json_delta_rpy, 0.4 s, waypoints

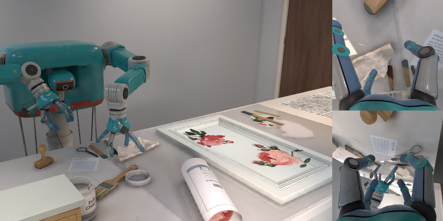R 420 -111 138, 47 33 -82, -38 91 15, 70, tips 0 -42 123, 41 0 123, 0 42 123, -42 0 123. L 549 52 47, -2 3 -100, 51 -86 -4, 82, tips 0 51 123, 96 0 109, 0 -45 124, -96 0 109. Camera 1605 -476 566, -78 54 -30, 57 82 1

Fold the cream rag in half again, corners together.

{"right": {"position": {"x": 0.0, "y": 0.4, "z": -0.4}, "rotation": {"roll": 0.5, "pitch": 0.1, "yaw": 0.8}, "grip": 0.55, "thumb": {"thumb_x": 0.0, "thumb_y": -0.2, "thumb_z": 0.0}, "index": {"index_x": 0.1, "index_y": 0.0, "index_z": 0.0}, "middle": {"middle_x": 0.0, "middle_y": -0.3, "middle_z": 0.0}, "ring": {"ring_x": 0.2, "ring_y": 0.0, "ring_z": 0.0}}, "left": {"position": {"x": 0.1, "y": -2.6, "z": -16.0}, "rotation": {"roll": -0.3, "pitch": -0.5, "yaw": 0.5}, "grip": 0.42, "thumb": {"thumb_x": 0.0, "thumb_y": -14.0, "thumb_z": 0.0}, "index": {"index_x": -0.6, "index_y": 0.0, "index_z": 0.7}, "middle": {"middle_x": 0.0, "middle_y": 18.6, "middle_z": 0.1}, "ring": {"ring_x": 0.2, "ring_y": 0.0, "ring_z": 0.3}}}
